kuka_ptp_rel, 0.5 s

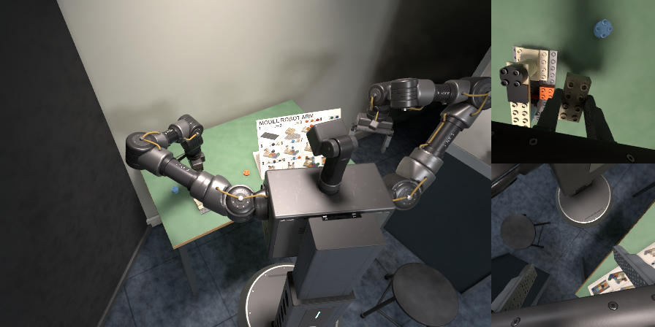R joints 144 42 -88 136 -72 66 -143, 266 -216 1170, -21 6 -98, 30 95 0, 110. L joints 109 60 -120 114 -75 3 70, 447 425 869, 1 1 -100, 95 31 1, 30. Torso joints 673. Base. Camera -503 311 2022, 65 -7 -76, -10 -99 1

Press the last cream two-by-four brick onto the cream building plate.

R: PTP_REL {A1 -0.07, A2 -0.09, A3 -0.02, A4 -0.03, A5 0.03, A6 -0.08, A7 0.04}
L: PTP_REL {A1 -1.61, A2 -6.83, A3 2.36, A4 16.80, A5 0.88, A6 -3.77, A7 28.43}
L: GRIP(0.0)
